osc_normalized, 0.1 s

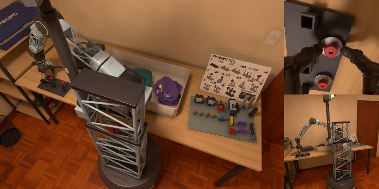R 201 775 48, 0 0 -100, 99 13 0, 36, tips 0 -31 176, 30 121 160, 0 28 178, -30 125 157. Base. Camera -507 -310 1181, 57 22 -79, 36 -93 0

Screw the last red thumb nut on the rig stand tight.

[-0.001, 0.001, 0.003, -0.002, -0.001, 0.286, 0.53, 0.000, 0.000, 0.000, 0.000, 0.000, 0.000, 0.000, 0.000, 0.000, 0.000, 0.000, 0.000, 0.000, 0.000, 0.000]
